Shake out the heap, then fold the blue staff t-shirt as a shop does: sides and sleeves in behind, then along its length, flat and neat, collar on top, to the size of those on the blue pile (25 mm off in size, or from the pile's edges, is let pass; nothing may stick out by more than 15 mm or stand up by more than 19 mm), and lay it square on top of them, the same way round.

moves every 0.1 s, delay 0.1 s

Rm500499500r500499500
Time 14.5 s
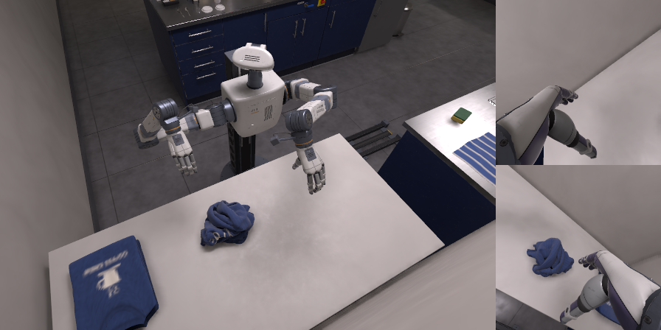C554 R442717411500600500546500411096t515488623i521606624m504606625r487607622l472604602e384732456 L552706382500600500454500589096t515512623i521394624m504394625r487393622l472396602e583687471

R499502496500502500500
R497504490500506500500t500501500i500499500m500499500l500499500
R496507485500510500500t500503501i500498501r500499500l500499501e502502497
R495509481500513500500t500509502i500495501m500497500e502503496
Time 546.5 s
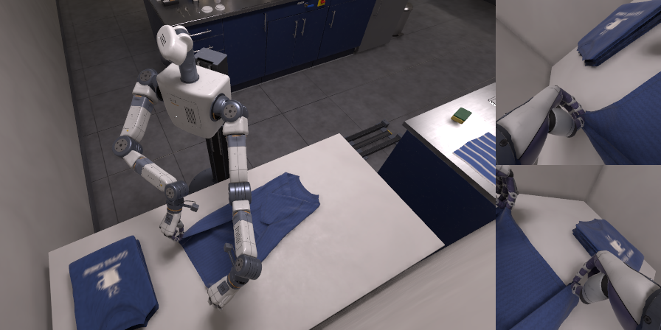C554 R430776352517598490448500414000t516539623i517554624m506545563r490543556l478542551e371727434 L474775297492600495584509554000t516457622i521444625m505445624r487448622l472447609e493744388

R507511487498499497500
R506510488498498497500
R506510489498498497500
R505511489498499497500
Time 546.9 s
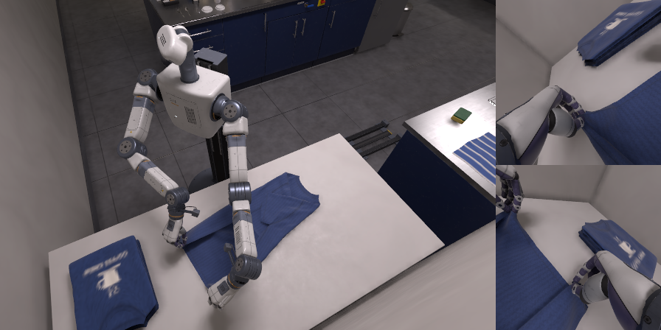C554 R433780347522597488450501413000t516539623i517554624m506545563r490543556l478542551e375729434 L474775297492600495584509554000t516457622i521444625m505445624r487448622l472447609e493744388

R506512491498499498500
R506512492498499498500
R505512493
R504511493499499498500
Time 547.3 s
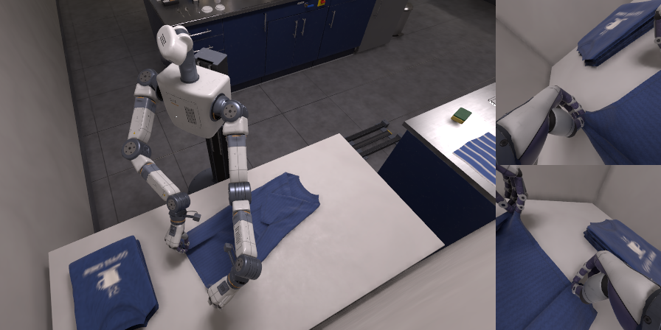C554 R435785344525596486452500412000t516539623i517554624m506545563r490543556l478542551e379731434 L474775297492600495584509554000t516457622i521444625m505445624r487448622l472447609e493744388

R504510495e507500500
R502508496499499499500
R502505497
R501502499
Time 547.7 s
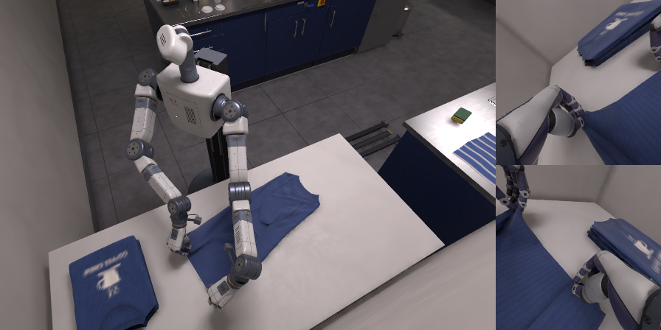C554 R437788341527595486453500412000t516539623i517554624m506545563r490543556l478542551e382732434 L474775297492600495584509554000t516457622i521444625m505445624r487448622l472447609e493744388

hold
hold
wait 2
R500503500
R500506499
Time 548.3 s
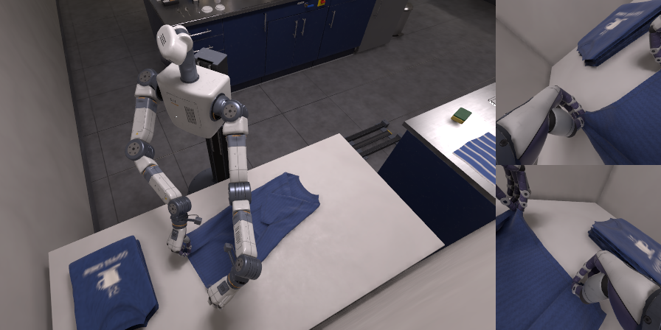C554 R437788341527595486453500412000t516539623i517554624m506545563r490543556l478542551e382732434 L474775297492600495584509554000t516457622i521444625m505445624r487448622l472447609e493744388

R500506499t500507498i500494498m500500502r500499502l500499501
Rt500498500i499503500m500499504r500498506l501498505
Rt499492501i498508501m500497508l501497506
R500500500t500492501i499509501m500499508l501498506
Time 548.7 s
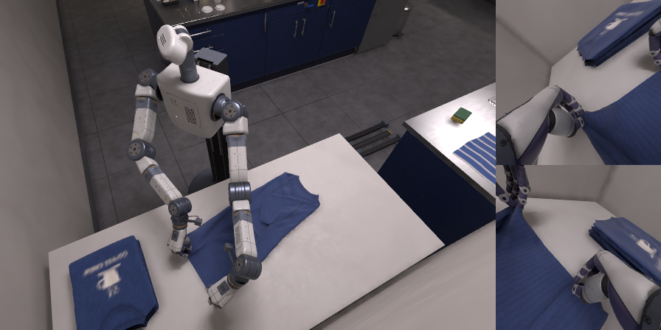C554 R437790341527595486453500412000t515538623i516555624m507544566r490541560l478540554e383733434 L474775297492600495584509554000t516457622i521444625m505445624r487448622l472447609e493744388

Rt500494501m500500506r500500502
Rt500493501i499506501m500501503r500500502
R500499500t500495500m500500502r500500502l500500502
R500497500t500494500i500505500r500500502
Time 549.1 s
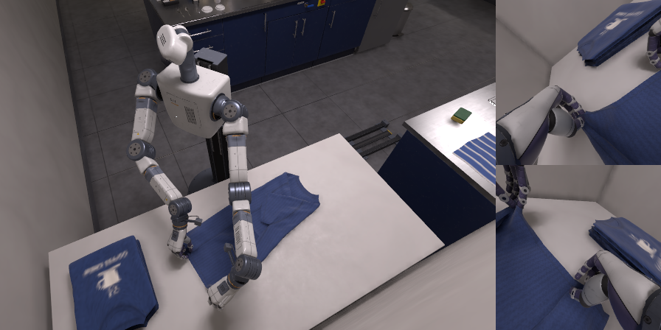C554 R437790341527595486453500412010t515529624i515565626m507543573r490541563l479539559e383733434 L474775297492600495584509554000t516457622i521444625m505445624r487448622l472447609e493744388

R500494500t500496500i500504500r500500502
R499491500t500496500i500504500
R498486501t500496500i500504500 L499499502
R497482502t500495500i500505500 L497499504
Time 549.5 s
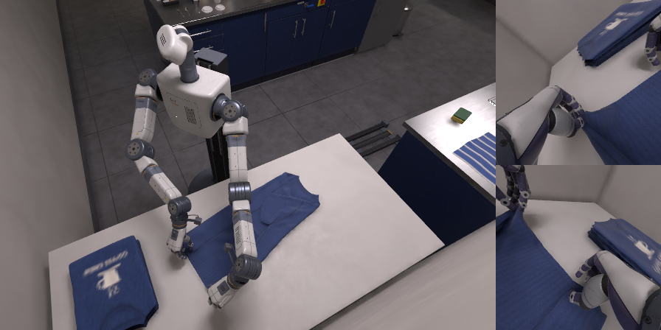C554 R437787341527595486453500412018t515524624i515570626m507543574r490541565l479539560e382732434 L474775297492600495584509554000t516457622i521444625m505445624r487448622l472447609e493744388

R495478504t500495500i500505500 L494499506500500499500
R493476506501501501500 L493499507
R491477510502502504500e487487497 L493499508
R491478513502503507500t500499500i500501500 L493498508
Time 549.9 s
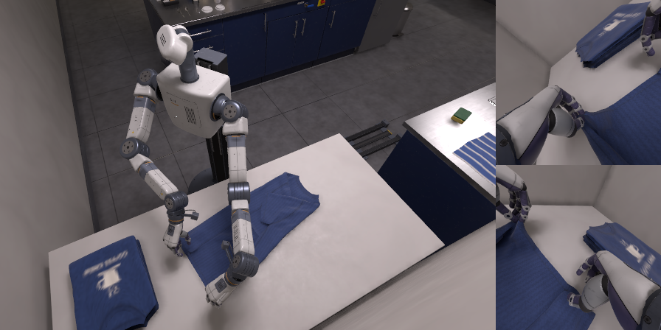C554 R435779343526596486452500412026t515518624i515575626m507543574r490541566l479539560e378729433 L472775299493600495584508554000t516457622i521444625m505445624r487448622l472447609e492747390

R490479517503504510500t500499500 L493498508501500499500
R489480521503504510500t500499500i500501500 L492498508
R487482524503504510500t500499500i500501500 L492498508
R485484527503504510500t500499500i500501500 L492498508500500499500
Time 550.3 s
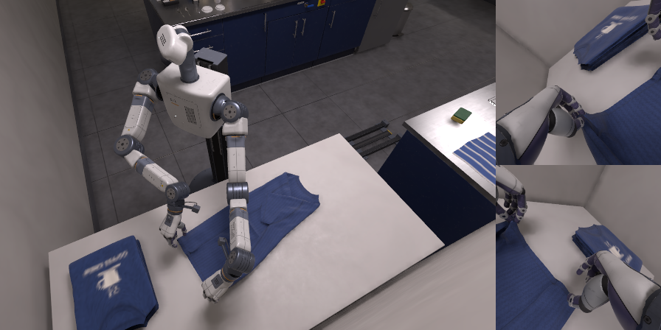C554 R430770350513598488448496415027t515518624i515576626m507543574r490541566l479539560e373724432 L469774303494600496584507554000t516457622i521444625m505445624r487448622l472447609e490749392

R485488528504504509500t500499500i500501500 L493499507
R485491528504503509500t500499500i500501500e486491501 L493499507501500499500
R487494527503503508500 L494499506
R489497523502502506500 L495499505
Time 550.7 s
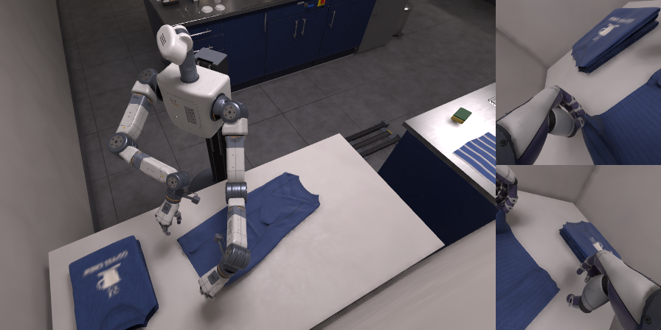C554 R423766362500600491444492417029t515517624i515577626m507543574r490541566l479539560e368721433 L466773305495600497584506554000t516457622i521444625m505445624r487448622l472447609e489752394

R493499514502501504500 L495500506501500500500
R497500505 L494502508
L492504510502500499500
L491505511502500499500
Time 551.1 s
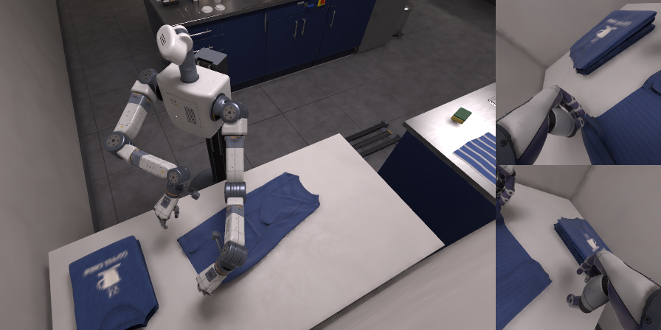C554 R420765367495600493444491418029t515516624i515577626m507543574r490541566l479539560e365720433 L464773308496600498584505554000t516457622i521444625m505445624r487448622l472447609e488754395

L490506512503500499500e491507507
L490507513503500499500
L489508513503500500500
L490509513503500500500
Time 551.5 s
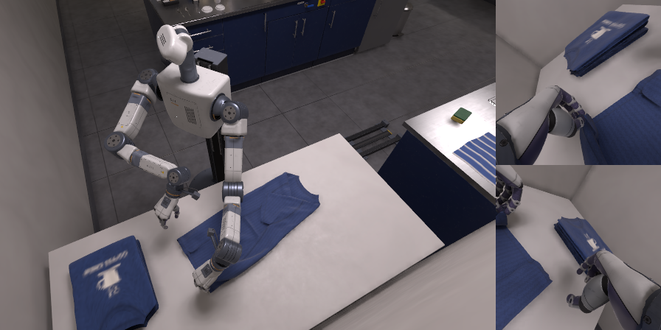C554 R420765366495600493444491418029t515516624i515577626m507543574r490541566l479539560e365720433 L460776313497600501584502554000t516457622i521444625m505445624r487448622l472447609e485757398

L491511513503500500500
L491512512503500500500
L491513511502500501500
L492514510502500501500
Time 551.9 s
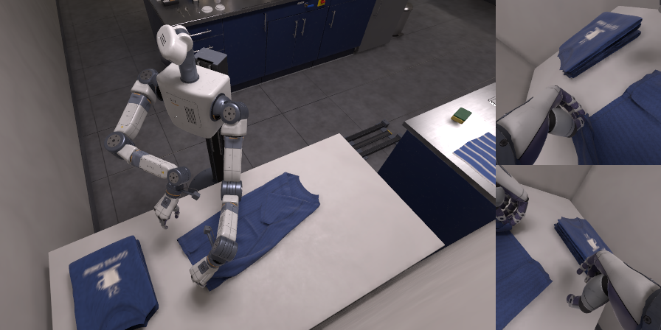C554 R420765366495600493444491418029t515516624i515577626m507543574r490541566l479539560e365720433 L456780318497600505584500554000t516457622i521444625m505445624r487448622l472447609e483760401

L493514508502500501500
L495513507502500501500
L496512506
L496510505501500501500
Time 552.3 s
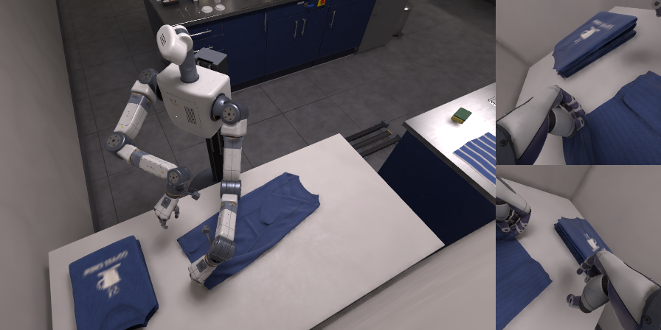C554 R420765366495600493444491418029t515516624i515577626m507543574r490541566l479539560e365720433 L453786322495600508584500554000t516457622i521444625m505445624r487448622l472447609e482763405

L497506503
hold
hold
hold
L498501503
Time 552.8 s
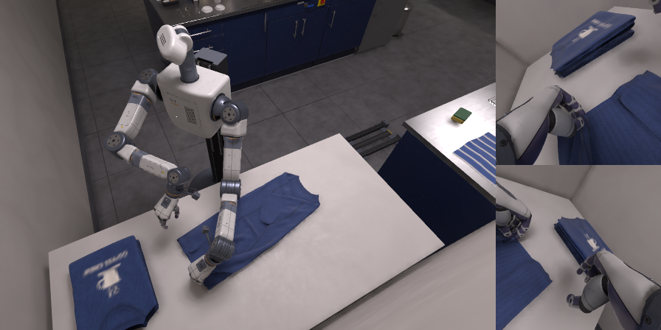C554 R420765366495600493444491418029t515516624i515577626m507543574r490541566l479539560e365720433 L452788323494599509584500554000t516457622i521444625m505445624r487448622l472447609e482765406

L497502505
L496503506
L496502506e503504504
L496502505e507504504
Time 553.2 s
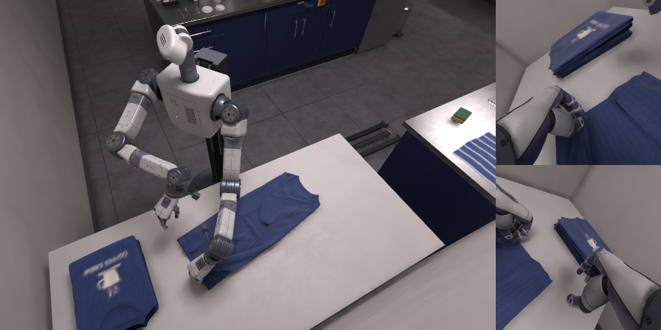C554 R420765366495600493444491418029t515516624i515577626m507543574r490541566l479539560e365720433 L451789325494599508584500554000t516457622i521444625m505445624r487448622l472447609e482766407

L497502505e508503503
Lt500495499i499505498m500501500r500499500l500498500
Lt499505501i500498500m500495501r500493500l500494500
Lt499511502i500494500m499492501r500489500l500491500
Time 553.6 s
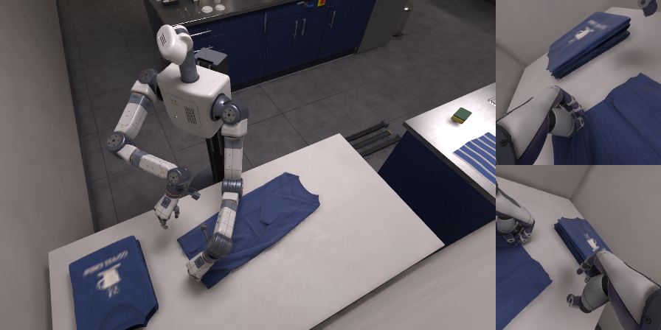C554 R421765366495600493444491418029t515516624i515577626m507543574r490541566l479539560e365720433 L450789326495599508584500554000t516457623i521444625m505445624r487448622l472446609e484767409

Lt499512501i500494500r500492500l500492500
Lt500508501m500496500r500495500l500494500
hold
Lt500501500
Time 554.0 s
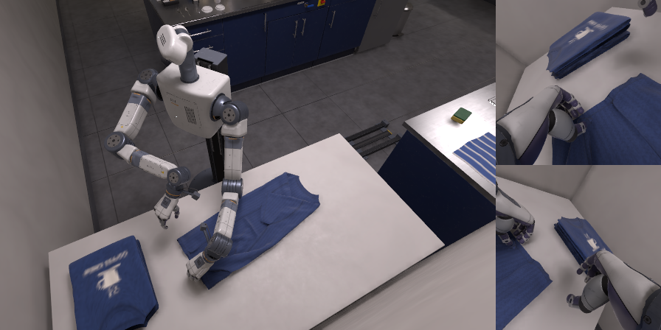C554 R420765366495600493444491418029t515516624i515577626m507543574r490541566l479539560e365720433 L450789326494599509584500554017t515469624i521437625m504437625r487438622l472436609e484767409

Lt500504500i500496500m500496500r500495500l500495500
L499499501
L499497502t500505500i500495500m500495500r500494500l500494500
L498494503t500505500i500495500m500495500r500495500l500495500
L498490504t500505500i500495500m500495500r500495500l500495500
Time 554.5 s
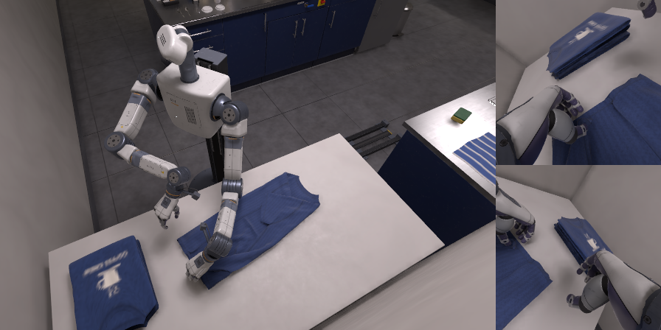C554 R420765366495600493444491418029t515516624i515577626m507543574r490541566l479539560e365720433 L449789327494599508584500554025t515473624i521433625m504433625r487432622l472430609e484767409

L497486502
L497482500t500504500i500496500m500496500r500496500l500496500
L498479498
L499478498t500503500i500497500m500497500
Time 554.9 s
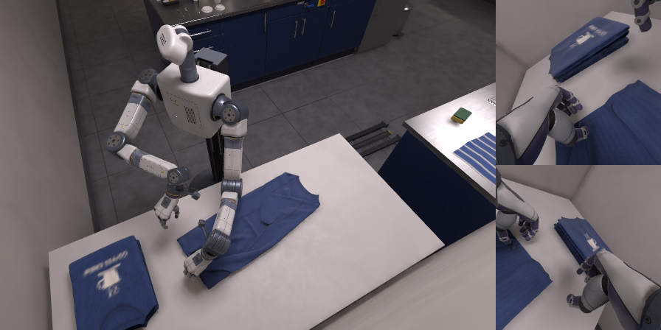C554 R420765366495600493444491418029t515516624i515577626m507543574r490541566l479539560e365720433 L448784327494599508584500554036t515478624i521427625m504428625r487426622l472425609e483766408

L500479498499500500500l500499500
L502480496497500500500
L507481493496500501500
L512481489496500501500t501501500r500499500l500499500
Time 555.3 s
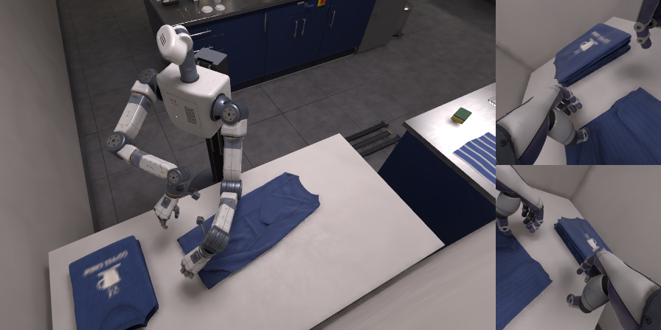C554 R420765366495600493444491418029t515516624i515577626m507543574r490541566l479539560e365720433 L448775326495600507584501554042t514481624i521425625m504425625r487425622l472423609e483764405

L516483486496500501500
L519485483496501501500
L521488481496500501500
L522491481496500501500t500501500i500499500m500499500
